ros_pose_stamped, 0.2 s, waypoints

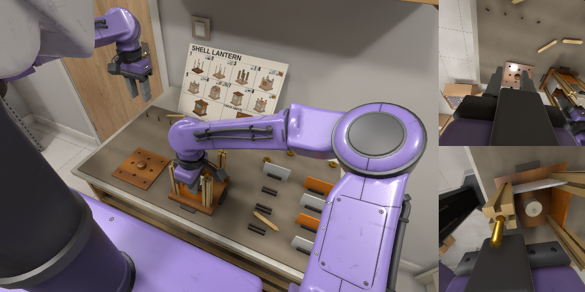R 346 57 85, 0 0 -100, 100 -1 0, 2. L 520 342 217, 0 0 -100, 0 -100 0, 40. Base. Camera 39 -136 626, 65 26 -71, 40 -92 3
right_pose: {position: {x: 0.3459, y: 0.0573, z: 0.0850}, orientation: {x: 0.711, y: 0.704, z: 0.000, w: 0.002}}
right_gripper: {position: 0.0021}
left_pose: {position: {x: 0.5197, y: 0.3415, z: 0.2173}, orientation: {x: -1.000, y: 0.001, z: 0.001, w: 0.000}}
left_gripper: {position: 0.0400}
base: {forward: 0.0000, left: 0.0000, turn_left: 0.000}

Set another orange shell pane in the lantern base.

right_pose: {position: {x: 0.3451, y: 0.0579, z: 0.0849}, orientation: {x: 0.711, y: 0.704, z: 0.000, w: 0.002}}
right_gripper: {position: 0.0241}
left_pose: {position: {x: 0.5194, y: 0.3414, z: 0.2176}, orientation: {x: -1.000, y: 0.001, z: 0.000, w: 0.000}}
